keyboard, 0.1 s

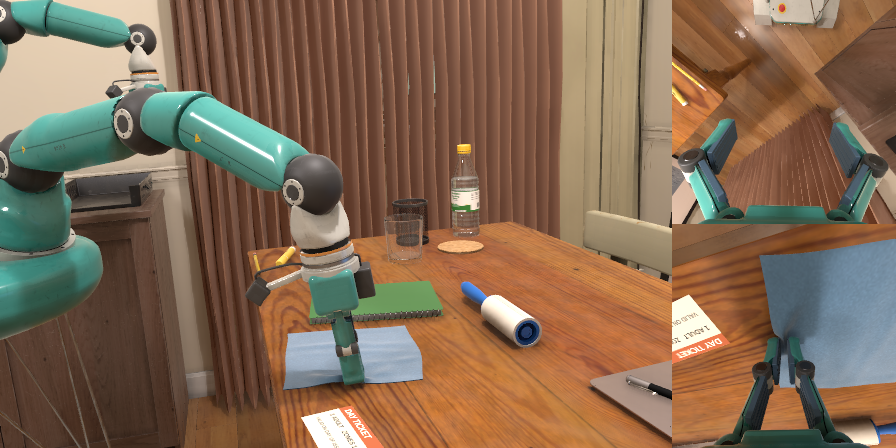R -2 327 685, 14 99 0, 1 -1 100, 7. L -437 75 1418, 0 100 0, -83 0 56, 96. Camera 1094, -1 21 98, 100 7 0

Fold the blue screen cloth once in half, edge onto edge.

R> w1 x5
